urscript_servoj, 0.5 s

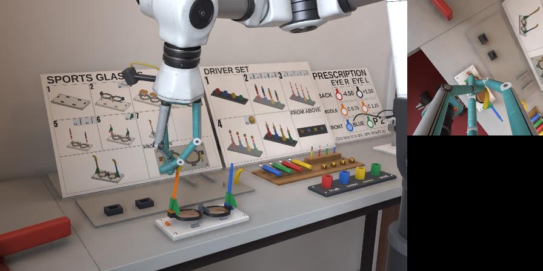R joints 78 -9 -91 91 -117 96 -15, 370 228 121, 26 -3 -96, 40 -91 14, 12, tips 0 17 192, -2 -2 197, 9 -13 193. Torso joints 413. Camera -278 584 369, 81 -54 -24, -55 -83 0
servoj([1.3605, -0.1642, -1.5910, 1.5917, -2.0471, 1.6707, -0.2589])
rq_move(238)
set_thumb([0.000, 0.017, 0.192])
set_index([-0.002, -0.002, 0.197])
set_middle([0.009, -0.013, 0.193])
set_torso([0.413])

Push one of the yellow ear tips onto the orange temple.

servoj([1.3600, -0.1632, -1.5911, 1.5925, -2.0475, 1.6700, -0.2585])
rq_move(225)
set_thumb([0.000, 0.015, 0.194])
set_index([-0.015, -0.008, 0.191])
set_middle([0.016, -0.010, 0.191])
